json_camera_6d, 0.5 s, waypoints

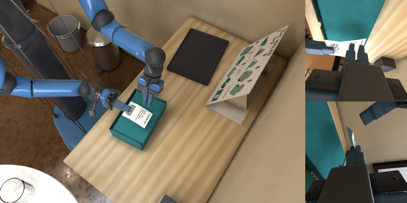R -109 33 1079, 88 42 -21, 0 -45 -89, 0. L -20 2 1054, -14 73 67, 88 40 -26, 10. Base. Camera 1912, -4 -47 -88
{"right": {"position": [-0.109, 0.033, 1.079], "rotation": [0.472, -0.788, 0.396, 0.000, -0.449, -0.894], "gripper": 0.000}, "left": {"position": [-0.020, 0.002, 1.054], "rotation": [0.454, -0.552, 0.699, 0.880, 0.399, -0.257], "gripper": 0.010}, "base": [0.000, 0.000, 0.000]}

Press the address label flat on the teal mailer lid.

{"right": {"position": [-0.109, 0.038, 1.089], "rotation": [0.472, -0.788, 0.396, 0.006, -0.446, -0.895], "gripper": 0.000}, "left": {"position": [-0.023, 0.014, 1.056], "rotation": [0.454, -0.551, 0.700, 0.880, 0.399, -0.257], "gripper": 0.010}, "base": [0.000, 0.000, 0.000]}
